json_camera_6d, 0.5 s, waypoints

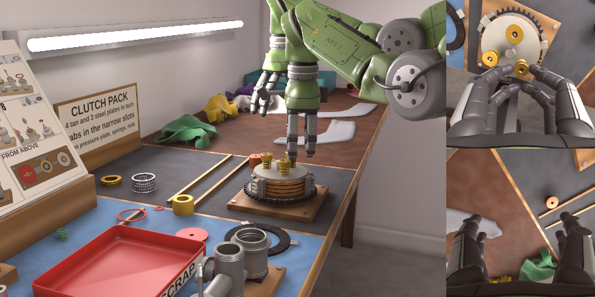R 148 -109 1194, 1 96 29, -81 18 -56, 126, tips 18 -74 147, 18 74 146, -18 74 146, -18 -74 147. L 159 6 950, 2 96 29, 9 -29 95, 23, tips 19 20 147, 18 -19 147, -18 -7 143, -18 8 143. Base. Camera 391, -1 -96 -29
{"right": {"position": [0.148, -0.109, 1.194], "rotation": [0.586, 0.232, -0.777, -0.810, 0.182, -0.557], "gripper": 0.126, "thumb": [0.018, -0.074, 0.147], "index": [0.018, 0.074, 0.146], "middle": [-0.018, 0.074, 0.146], "ring": [-0.018, -0.074, 0.147]}, "left": {"position": [0.159, 0.006, 0.950], "rotation": [-0.995, -0.012, 0.095, 0.094, -0.291, 0.952], "gripper": 0.023, "thumb": [0.019, 0.020, 0.147], "index": [0.018, -0.019, 0.147], "middle": [-0.018, -0.007, 0.143], "ring": [-0.018, 0.008, 0.143]}, "base": [0.000, 0.000, 0.000]}

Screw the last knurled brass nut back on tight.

{"right": {"position": [0.148, -0.109, 1.193], "rotation": [0.586, 0.231, -0.776, -0.810, 0.179, -0.558], "gripper": 0.126, "thumb": [0.018, -0.074, 0.147], "index": [0.018, 0.074, 0.146], "middle": [-0.018, 0.073, 0.147], "ring": [-0.018, -0.074, 0.147]}, "left": {"position": [0.150, 0.001, 0.966], "rotation": [-0.490, 0.259, -0.832, -0.871, -0.127, 0.474], "gripper": 0.028, "thumb": [0.019, 0.023, 0.147], "index": [0.018, -0.021, 0.147], "middle": [-0.018, -0.020, 0.146], "ring": [-0.018, 0.020, 0.146]}, "base": [0.000, 0.000, 0.000]}
